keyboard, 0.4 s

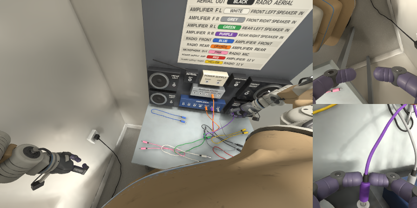R 512 617 401, -38 92 13, -91 -40 13, 5, tips 0 -11 128, 0 11 129. L -328 537 100, 11 98 18, -85 0 53, 21, tips 0 19 130, 0 -19 131. Base. Head -26 50. Camera 711, 0 77 64, 100 0 0

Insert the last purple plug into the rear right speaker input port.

R> d1 w12 x5
